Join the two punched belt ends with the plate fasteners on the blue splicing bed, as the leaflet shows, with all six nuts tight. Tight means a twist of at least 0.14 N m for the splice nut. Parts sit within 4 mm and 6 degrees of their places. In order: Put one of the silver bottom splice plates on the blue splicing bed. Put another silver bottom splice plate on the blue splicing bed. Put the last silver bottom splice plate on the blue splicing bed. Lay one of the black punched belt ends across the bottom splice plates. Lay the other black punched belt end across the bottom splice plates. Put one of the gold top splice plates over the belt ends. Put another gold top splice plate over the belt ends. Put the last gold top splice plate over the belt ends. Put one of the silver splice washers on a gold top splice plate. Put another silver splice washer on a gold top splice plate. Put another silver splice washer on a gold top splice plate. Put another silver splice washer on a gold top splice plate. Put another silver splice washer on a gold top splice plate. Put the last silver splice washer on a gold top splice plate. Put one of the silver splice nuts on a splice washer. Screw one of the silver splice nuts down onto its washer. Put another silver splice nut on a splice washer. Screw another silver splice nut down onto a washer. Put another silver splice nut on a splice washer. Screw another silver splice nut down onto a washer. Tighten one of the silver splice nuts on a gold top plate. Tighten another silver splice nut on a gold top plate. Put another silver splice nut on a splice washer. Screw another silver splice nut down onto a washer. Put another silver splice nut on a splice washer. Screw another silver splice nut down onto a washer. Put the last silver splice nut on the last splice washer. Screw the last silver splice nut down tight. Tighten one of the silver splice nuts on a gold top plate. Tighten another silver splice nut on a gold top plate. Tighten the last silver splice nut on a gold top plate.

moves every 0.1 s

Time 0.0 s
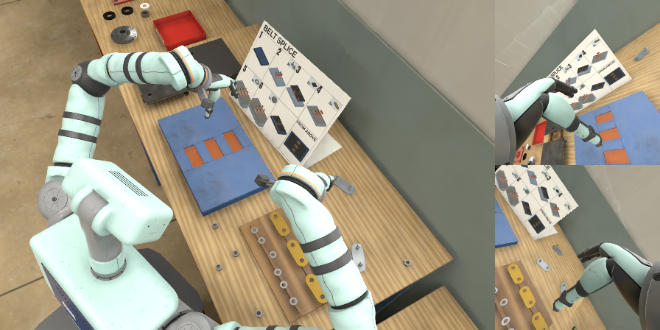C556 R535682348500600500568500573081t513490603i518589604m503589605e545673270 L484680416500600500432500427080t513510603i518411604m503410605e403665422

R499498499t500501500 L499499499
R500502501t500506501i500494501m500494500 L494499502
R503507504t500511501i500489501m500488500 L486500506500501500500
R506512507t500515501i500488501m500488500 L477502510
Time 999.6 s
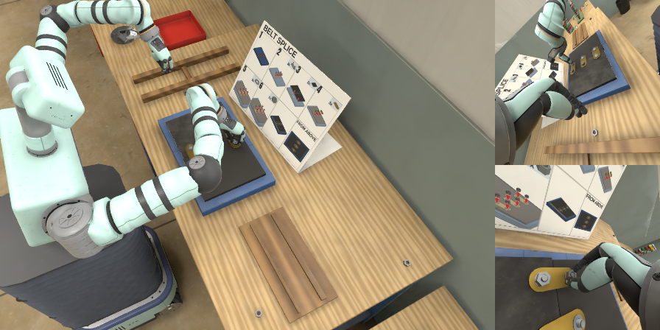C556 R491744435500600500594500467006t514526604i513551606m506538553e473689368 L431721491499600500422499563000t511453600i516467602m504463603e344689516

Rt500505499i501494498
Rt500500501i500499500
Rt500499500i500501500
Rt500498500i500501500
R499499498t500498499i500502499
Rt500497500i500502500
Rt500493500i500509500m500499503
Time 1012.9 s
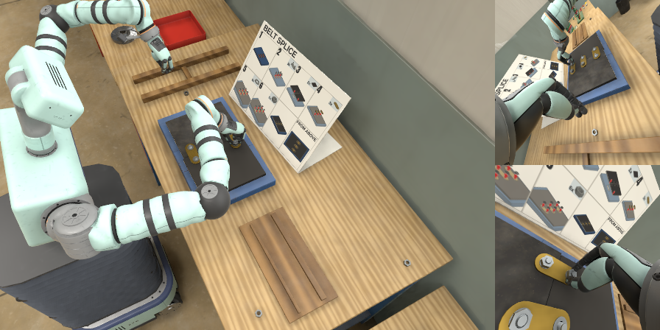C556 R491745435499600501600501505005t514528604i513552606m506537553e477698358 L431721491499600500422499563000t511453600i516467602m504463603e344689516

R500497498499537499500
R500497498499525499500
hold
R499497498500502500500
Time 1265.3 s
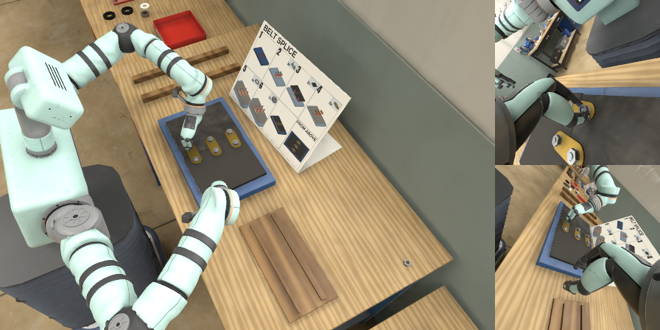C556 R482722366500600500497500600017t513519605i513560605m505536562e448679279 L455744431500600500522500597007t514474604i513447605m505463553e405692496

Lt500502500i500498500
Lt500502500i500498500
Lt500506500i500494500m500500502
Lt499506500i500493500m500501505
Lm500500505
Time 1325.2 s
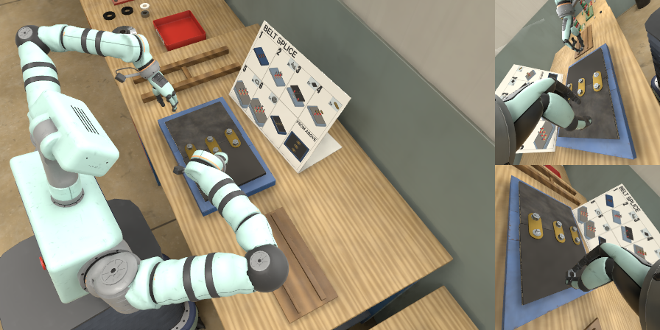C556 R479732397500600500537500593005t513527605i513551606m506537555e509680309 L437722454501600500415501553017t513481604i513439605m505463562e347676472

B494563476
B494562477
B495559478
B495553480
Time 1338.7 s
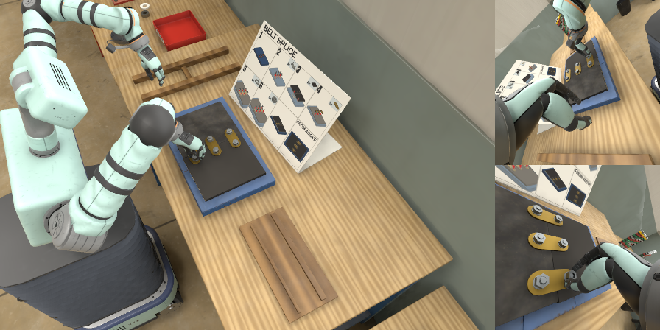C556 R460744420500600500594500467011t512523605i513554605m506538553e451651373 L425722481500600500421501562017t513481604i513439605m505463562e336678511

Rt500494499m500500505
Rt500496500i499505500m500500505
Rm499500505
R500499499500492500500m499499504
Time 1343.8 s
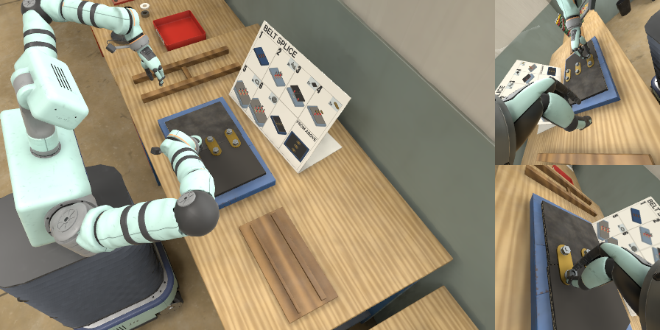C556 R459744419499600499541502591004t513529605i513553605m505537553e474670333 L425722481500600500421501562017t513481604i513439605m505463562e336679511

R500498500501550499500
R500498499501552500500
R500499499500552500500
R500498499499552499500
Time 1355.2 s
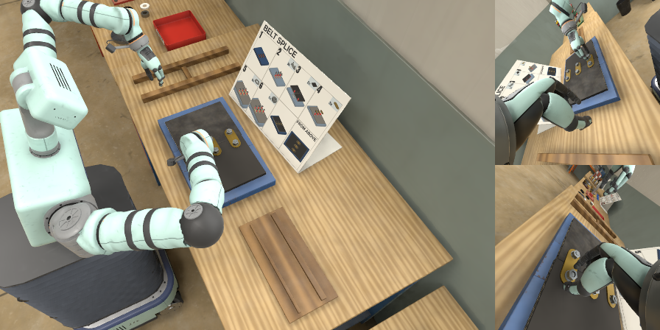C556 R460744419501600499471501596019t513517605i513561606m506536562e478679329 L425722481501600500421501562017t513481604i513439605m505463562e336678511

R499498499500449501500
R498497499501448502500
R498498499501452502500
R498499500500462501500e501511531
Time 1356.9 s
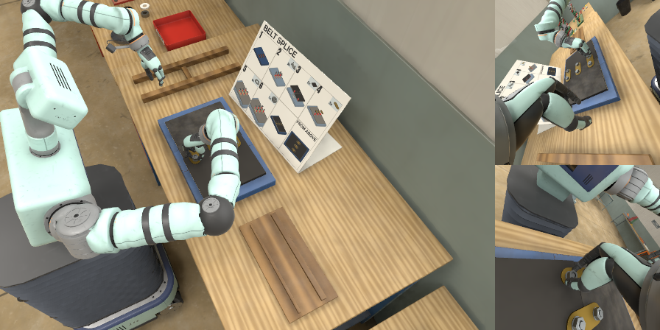C556 R460744419499600500404499528007t513525605i513552606m506536562e481694343 L425722481500600500421501562017t513481604i513439605m505463562e336678511

Rt500505500i500499500
R500499499t500504499i501494498
Rt501507497i502490496m500500498
R499499499500501500500t501510496i502486495m500500497
R499499499500511500500i502487496
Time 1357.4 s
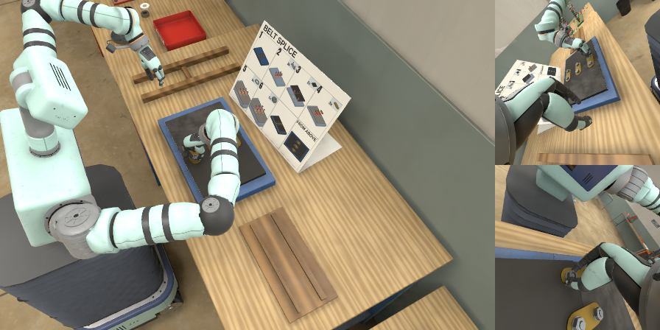C556 R460744419499600500404499529005t513526604i513551605m506537561e481694343 L425722481500600500421501562017t513481604i513439605m505463562e336678511

R500499498500523500500i502488496m500500497
R500498498500536499500t501511497m500500497
R500498499500546499500e496481471
R501498499501550500500m500500497e493472474
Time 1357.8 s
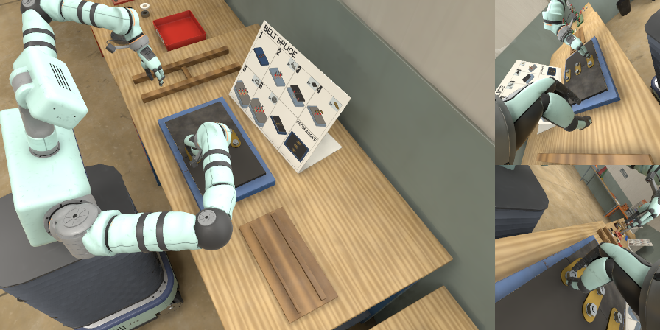C556 R459744420500600499438501579005t513527604i513551606m506537557e480689333 L425722481501600500421501562017t513481604i513439605m505463562e336678511

R501499499501551500500
R501499498500549500500
R500498498500545500500t501509497m500500498
R499498498500544500500
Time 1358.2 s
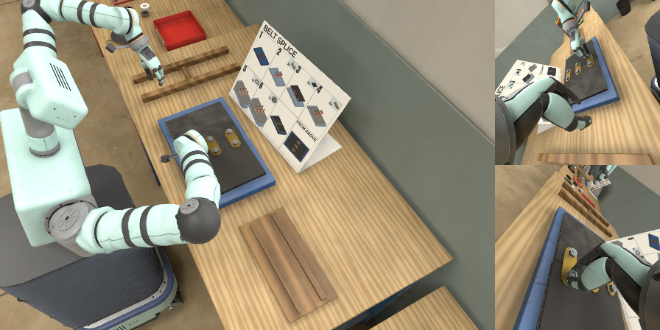C556 R459744420499600498506502600005t513527604i513552606m506537555e475673330 L425722481500600499421501562017t513481604i513439605m505463562e336678511

R499498498501545499500
R500498499501548499500m500501499
R500498499501550499500
R499498499500551499500
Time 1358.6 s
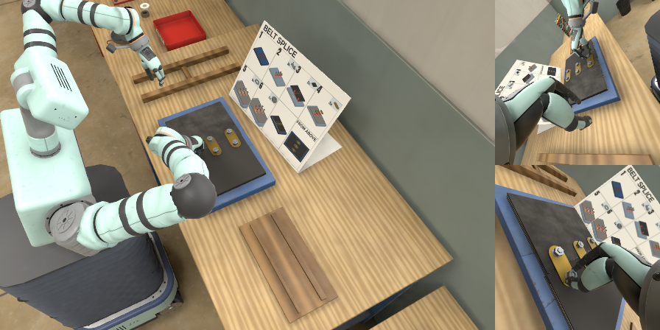C556 R459744420498600500564501577005t513527604i514552606m506538553e473666341 L425722481500600500421501562017t513481604i513439605m505463562e336678511

R499498499499551499500
R499498498499552499500
R500498498499552498500
R500498498499548498500
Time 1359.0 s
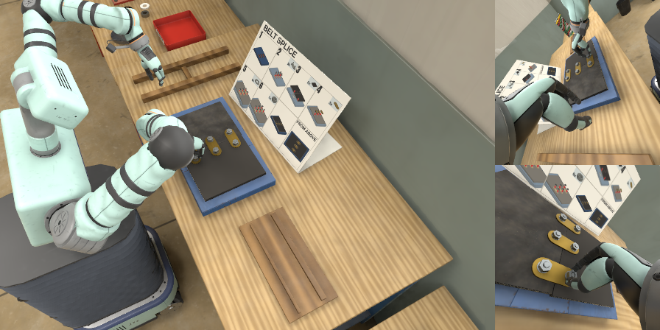C556 R460744420499600500600501509006t513526604i514551605m506538553e461655363 L425722481500600500421501562017t513481604i513439605m505463562e336678511

R499497498499539499500
R499497498499527500500e476491525
R499498499500513500500e485494514
hold
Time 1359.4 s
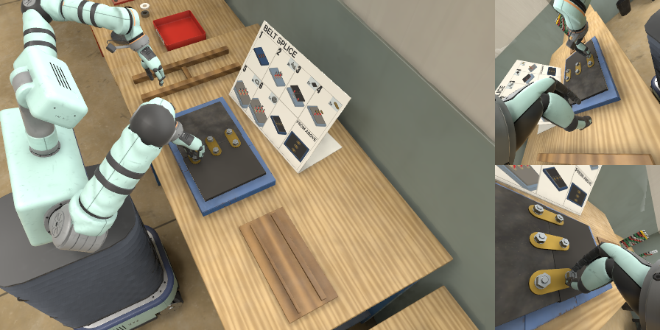C556 R460744420499600500594501467006t513526604i514551605m506538553e451651373 L425722481500600500421501562017t513481604i513439605m505463562e336678511

hold
hold
Rt501507498i501493498
R498498498t500501500i500499500
Rt500499500i500501500
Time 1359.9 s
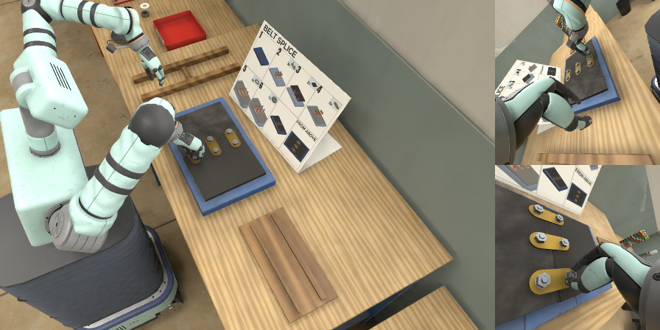C556 R459744420500600500594501467006t513526604i514552606m506538553e450651373 L425722481500600500421501562017t513481604i513439605m505463562e336678511

Rt500498500i500501500
Rt500497500i500501500
Rt500497500i500502500
Rt500493500i500508499m500499503
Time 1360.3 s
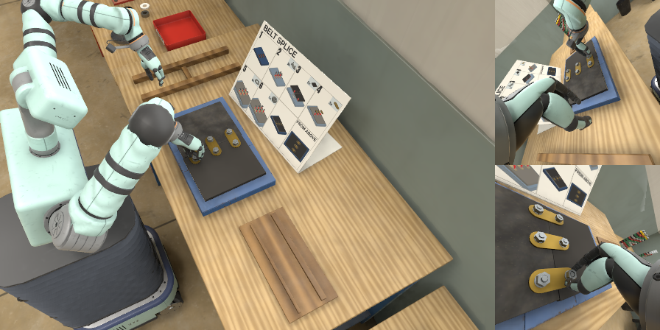C556 R459744420499600500594501467010t513524604i514554606m506538553e450651373 L425722481500600500421501562017t513481604i513439605m505463562e336678511

Rt500495500i500508499m500499506
Rt500496500i499506499m500499506
Ri499502500m499500505
R500499499500496500500m499500504
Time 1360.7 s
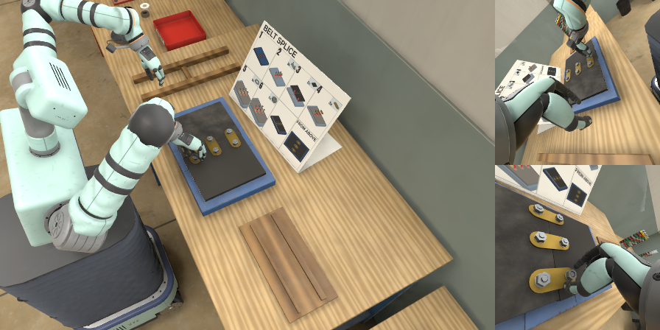C556 R459744420499600500594501467018t513518604i513562605m506536559e450651373 L425722481500600500421501562017t513481604i513439605m505463562e336678511

R500499498500485500500
R499498498500472500500
R499498498500459500500
R500499498501451500500i500499500
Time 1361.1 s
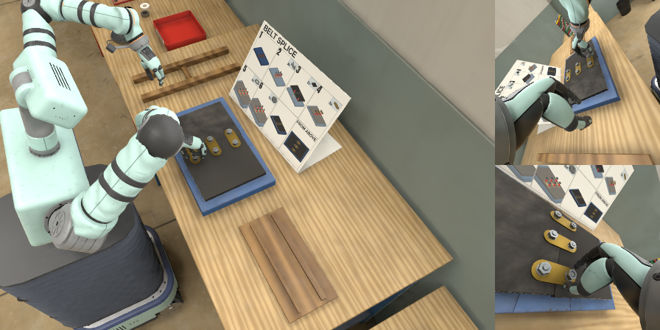C556 R459744420500600499600501507019t513518604i513562605m505536562e458652365 L425722481501600499421501562017t513481604i513439605m505463562e336678511

R500499499501449500500
R500499499501449500500
R500499499501449500500
R500499498501449501500
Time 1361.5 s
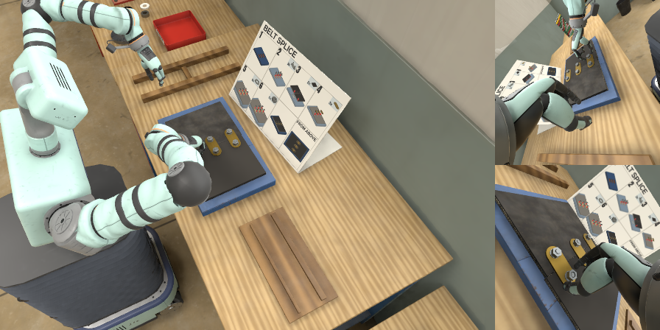C556 R459744420500600499566501575019t513518604i513561605m505536562e471664343 L425722481501600500421501562017t513481604i513439605m505463562e336678511

R499499498500451501500
R499499498501453501500
R500498500501456501500
R501498501501458501500e512531489
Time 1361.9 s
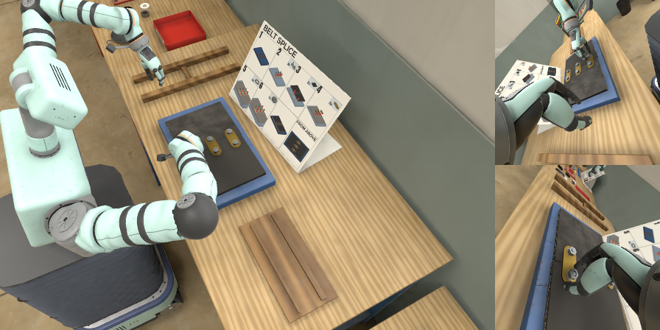C556 R459744419501600499500501600019t513518604i513561605m505536562e474670331 L425722481501600500421501562017t513481604i513439605m505463562e336678511

R500498501501456501500e517549493 Le503501501
R500499499501452501500
R499500499501449502500
R498498500500448502500
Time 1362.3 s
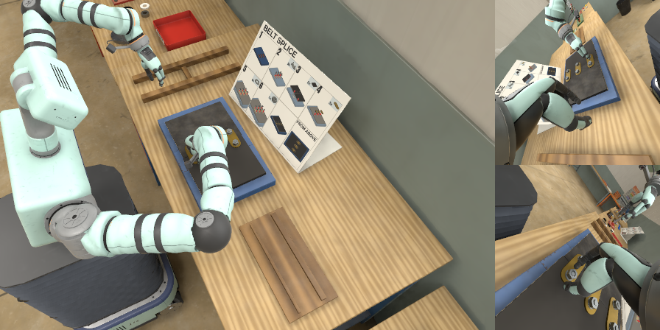C556 R460744419501600500434501575019t513518604i513561605m505536562e480688332 L425722481500600500421501562017t513481604i513439605m505463562e336678511

R498498500500454501500
R498498500500464501500e501509530
R498499499500477501500
hold
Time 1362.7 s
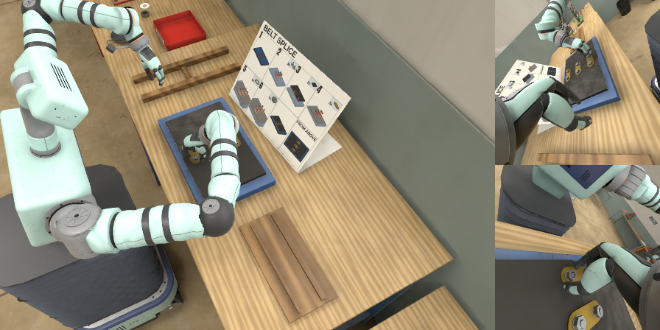C556 R460744420500600501405499530019t513518604i513561605m505536562e481694343 L425722481501600500421501562017t513481604i513439605m505463562e336679511

R499499499
R499499499500500500500
hold
R499498499t500504500i500495500
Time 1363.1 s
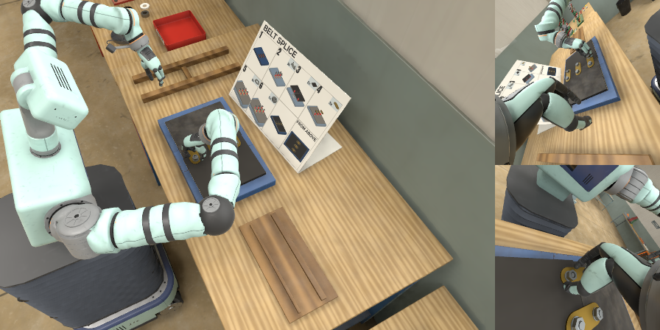C556 R460744420500600501404499528019t513518604i513561605m505536562e481694344 L425722481500600500421501562017t513481604i513439605m505463562e336678511

hold
Ri500495500
Rt500503500i500495500
Rt500503500i500495500
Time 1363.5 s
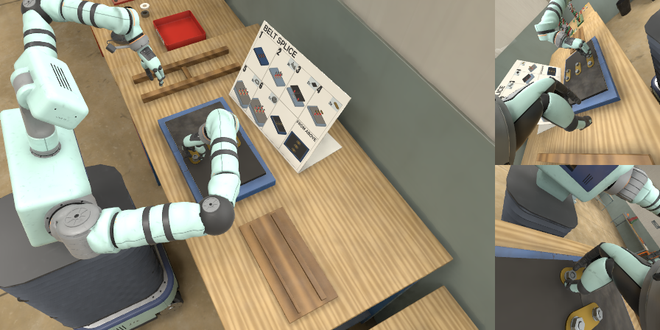C556 R459744420499600500404499528011t513522604i513555605m505536562e481694344 L425722481500600500421501562017t513481604i513439605m505463562e336678511

Rt500503500i500495500
Rt500503500i501495500
Rt500503500i501495500
Rt500501500i500499500
Rt500503499i500495498
Rt500507498i501491497m500500498
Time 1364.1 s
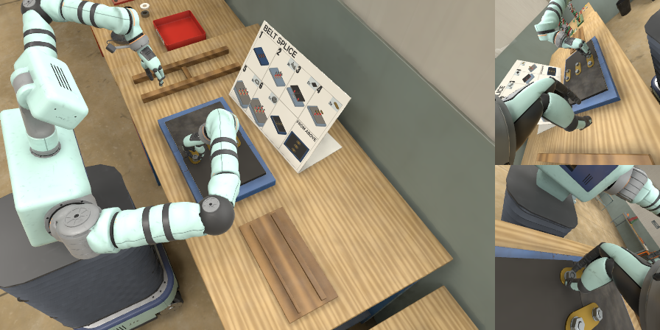C556 R459744420499600500404499528007t513525604i513551606m505537562e481694344 L425722481500600500421501562017t513481604i513439605m505463562e336678511

Rt501510497i502489496m500500497
R500499498500507500500
R500499498500519500500t501510497i502489496m500500497
R500499498500533500500
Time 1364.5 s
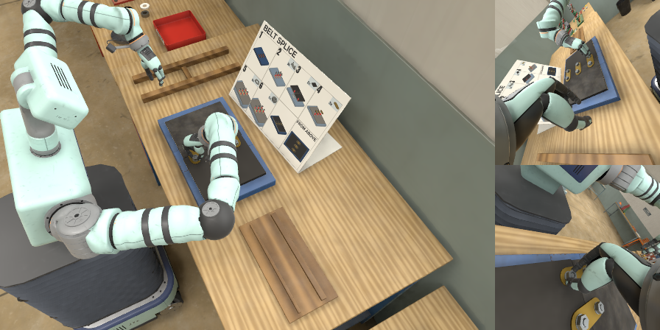C556 R459744420500600500412500547005t512526604i514550605m505537559e481693341 L425722481500600499421501562017t513481604i513439605m505463562e336678511

R500499498500544500500m500500497e497484471
R500499498500550499500
R500499498500552499500
R500499498501549500500t503509498m500500498e487459492
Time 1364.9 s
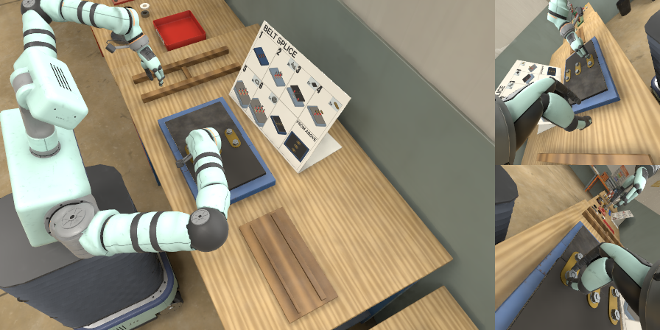C556 R459744420501600499459501591005t512526604i514551605m505537556e479682330 L425722481501600500421501562017t513481604i513439605m505463562e336678511

R500498498501544500500e486459503
R499498497500542500500
R498499497500544500500i501488496m500500498
R499498498501546500500
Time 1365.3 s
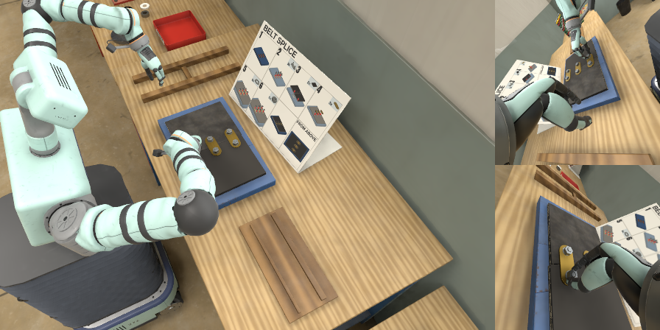C556 R459744420499600499533501594005t513527604i514552606m505537554e474669333 L425722481500600499421501562017t513481604i513439605m505463562e336678511

R499498499501549499500
R499498499500551499500t502507498m500501499e487478546
R498498499500551499500e478473553
R498499499499552499500e467469557
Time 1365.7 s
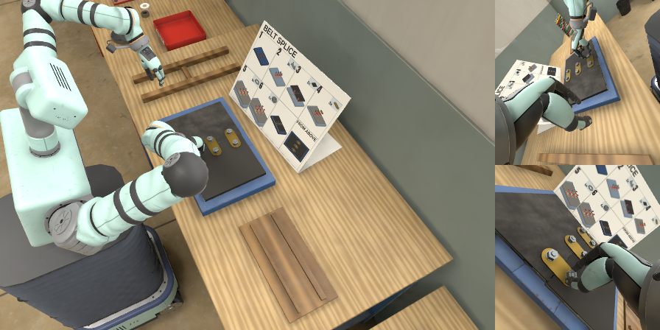C556 R459744420498600500589501545005t513527604i514552605m505538553e468660350 L425722481500600500421501562017t513481604i513439605m505463562e336678511

R499498498499552499500e461472556
R499497498499551498500
R499498499499543499500
R499498499499532499500
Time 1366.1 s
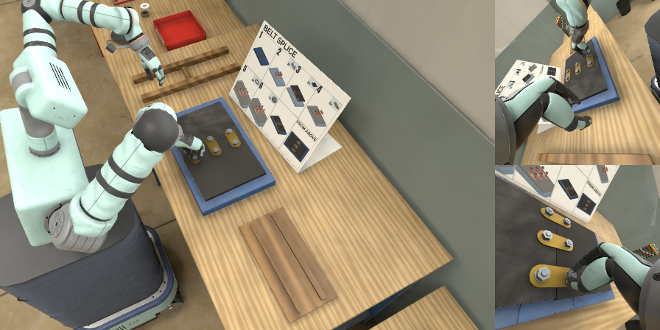C556 R460744420499600500599501483006t513526604i514551605m505538553e453651370 L425722481500600500421501562017t513481604i513439605m505463562e336678511

R499498499500519499500
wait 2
Rt502507498i501491497
Rt500503499i500497499
R499499499t500499500i500501500
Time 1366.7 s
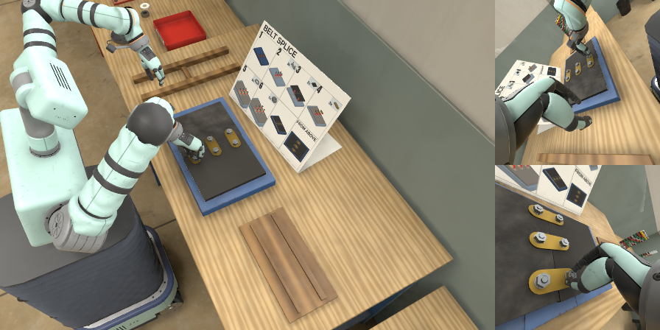C556 R460744420500600500594500467007t513526604i513552605m505538553e450650374 L425722481500600500421501562017t513481604i513439605m505463562e336678511

Rt500499500i500501500
Rt500498500i500501500
Rt500497500i500502500
Rt500495500i500506500m500500501
Rt500494500i500508499m500499504
Rm500500505
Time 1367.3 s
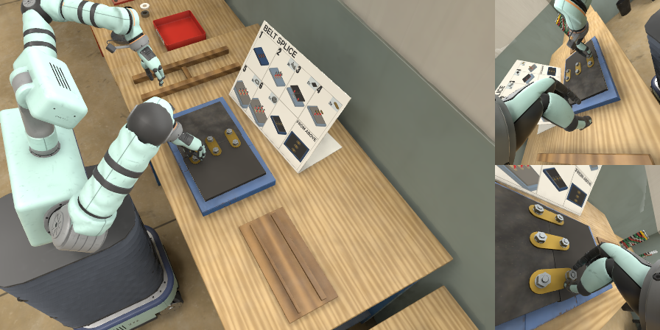C556 R459744420500600500594500467016t513520604i513559605m505537555e450650374 L425722481500600500421501562017t513481604i513439605m505463562e336678511

Ri500503500m500500505
R499499498500499500500m500500505
R499499499500489500500m500499504
R500498499500477500500m500499503
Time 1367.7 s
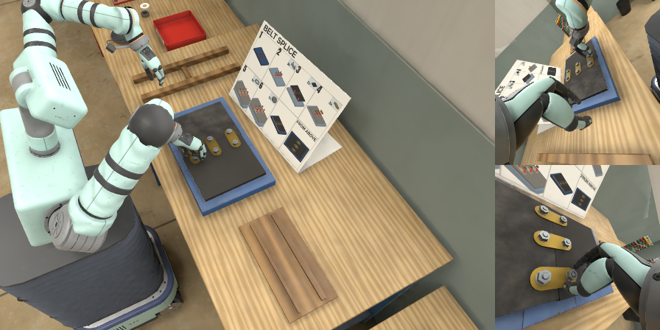C556 R459744420500600500598500479019t513518604i513561605m505537561e451650373 L425722481501600500421501562017t513481604i513439605m505463562e336678511

R500498498500464500500i499500500m500500502e527509472
R499499499500454500500
R499499499501450501500
R500499498501449501500
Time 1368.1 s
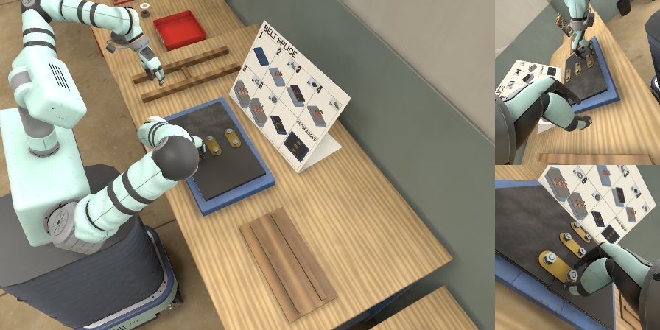C556 R459744420499600499589501546019t513518604i512561605m505537562e464656357 L425722481501600500421501562017t513481604i513439605m505463562e336678511

R500498498501449500500
R500499498501449500500
R500499498501450500500
R499499498500452501500
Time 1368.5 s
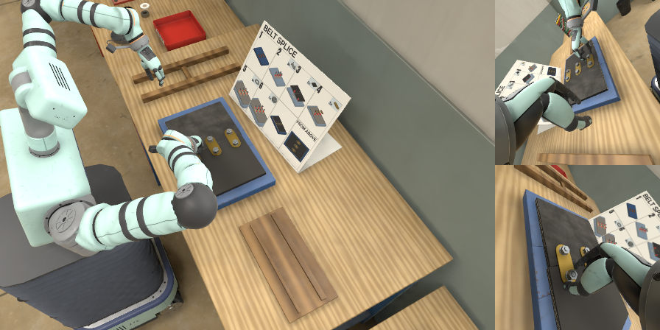C556 R459744420500600499540501592019t513518604i512561605m505537562e473667336 L425722481501600500421501562017t513481604i513439605m505463562e336678511

R500499498500455501500
R501498500501458501500e508521487
R501498501501459501500e515540490
R500499500501455501500e516548498
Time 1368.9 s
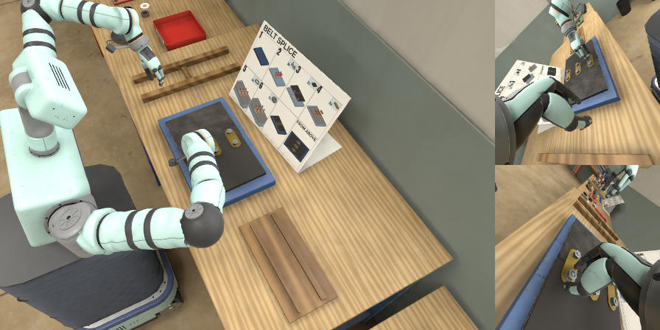C556 R460744419501600499467502594019t513518604i512561605m505537562e477677330 L425722481501600500421501562017t513481604i513439605m505463562e336678511

R499499499501451502500
R498498499501449502500
R498498500500450501500
R498498500500458501500e502514533
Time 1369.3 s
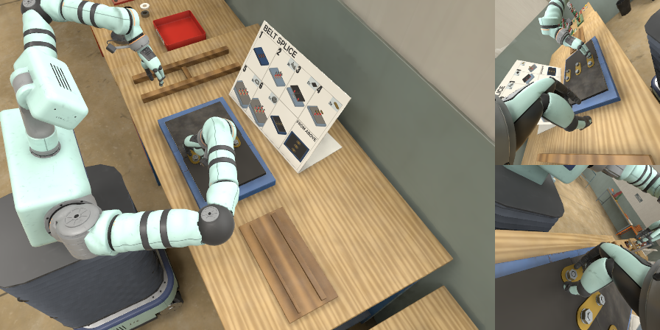C556 R460744420500600500412500547019t513518604i512561605m505537562e481692337 L425722481500600500421501562017t513481604i513439605m505463562e336678511

R498499500500470501500
R499499499500484500500
hold
hold
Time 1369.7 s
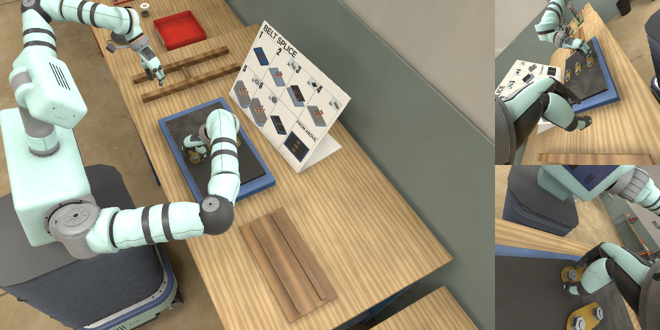C556 R460744420500600501404500528019t513518604i512561605m505537562e481694344 L425722481500600500421501562017t513481604i513439605m505463562e336678511

R499498499
Rt500502501i500496500
Rt500504501i500494500
Rt500504500
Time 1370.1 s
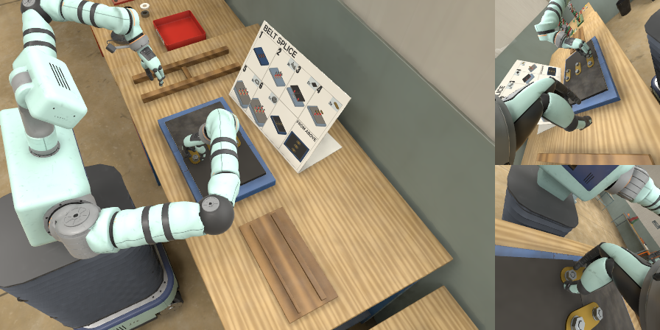C556 R460744420500600500404500528015t513520605i513558606m505537562e481693344 L425722481500600500421501562017t513481604i513439605m505463562e336678511

Rt500506500i500494500
Rt500505500i501494500
Rt500504500i501494500
Rt500505500i501494500
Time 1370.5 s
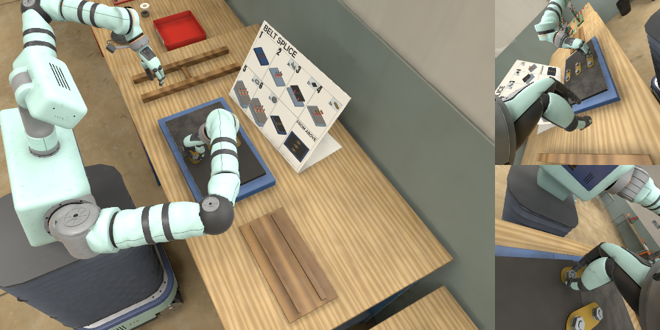C556 R460744420500600500404500528007t513525605i513552606m505537562e481693344 L425722481500600500421501562017t513481604i513439605m505463562e336678511

Rt500505500i500499500
Rt500504498i500495498
Rt500508497i501491497m500500498
Rt501511496i502487495m500500497
Ri502488496
R499499498500503500500i502488496m500500497
R499499498500513500500
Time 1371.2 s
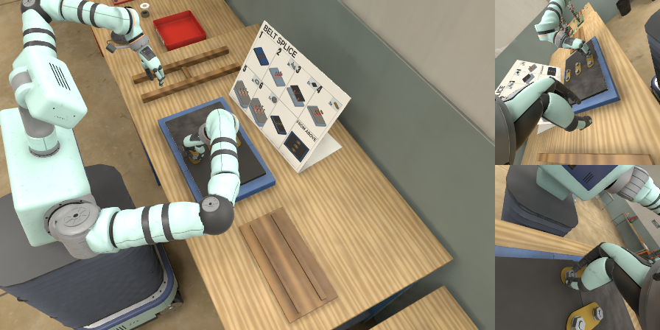C556 R460744420500600500405500530005t513526604i513551605m505537559e481693343 L425722481500600500421501562017t513481604i513439605m505463562e336678511

R500498498500526500500m500500497
R500499498500539500500e499488474
R500499498500547500500e496479472
R501498498500551500500m500500498
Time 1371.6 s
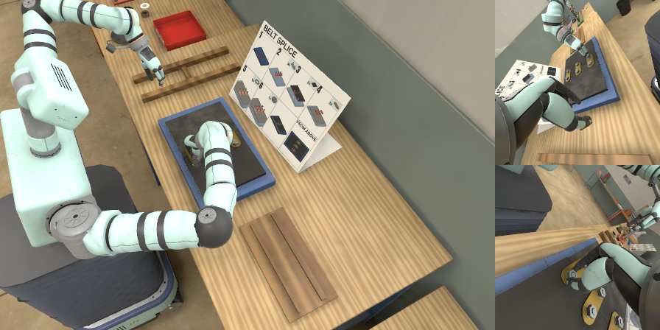C556 R459744420500600499434501575005t512526604i513551605m505537557e480688333 L425722481501600500421501562017t513481604i513439605m505463562e336679511

R501498499500551500500
R500498498501547500500e485456500
R499499498501543500500m500500498
R498499498500542500500
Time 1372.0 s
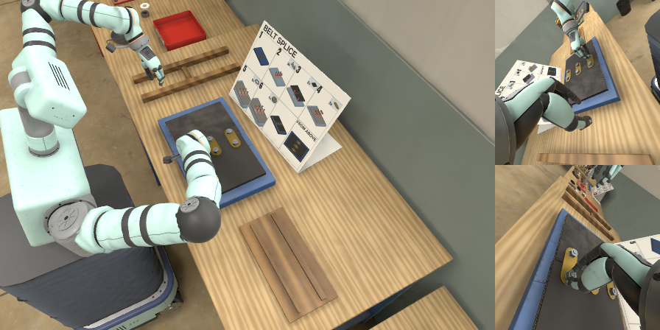C556 R459744420499600499500501600005t512527604i513551606m505537555e475671331 L425722481500600500421501562017t513481604i513439605m505463562e336677511

R499498498500545499500
R500498499500548499500
R499498499501550499500e489481540
R499498499500551499500e481475550
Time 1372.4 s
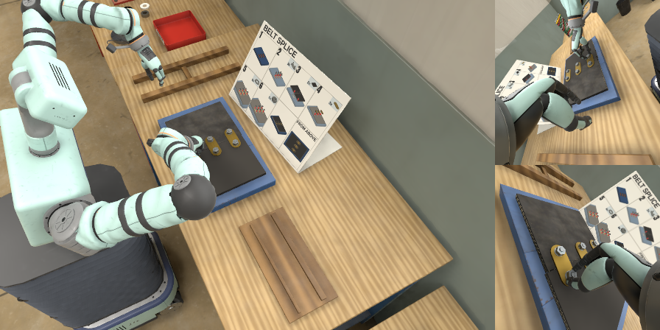C556 R459744420498600500565501576005t512527604i513552606m505537554e472664342 L425722481500600500421500562017t513481604i513439605m505463562e336678511

R499498499499552499500e474473555
R498498499499552498500e463471558
R498498499499552498500e459476555
R499498499499548499500
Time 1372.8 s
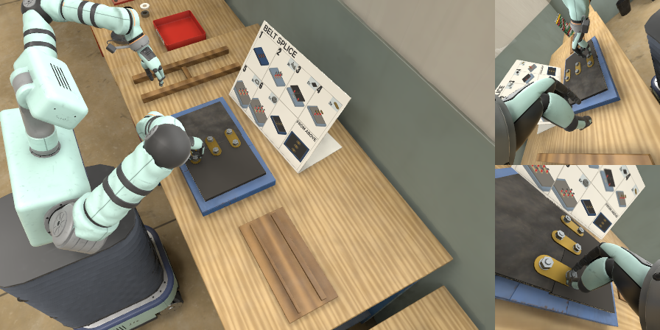C556 R459744420499600500600501507005t512527604i513552606m505537554e457652365 L425722481500600500421501562017t513481604i513439605m505463562e336678511

R499497499499538499500
R499497499500525499500
R499498499500512499500
hold
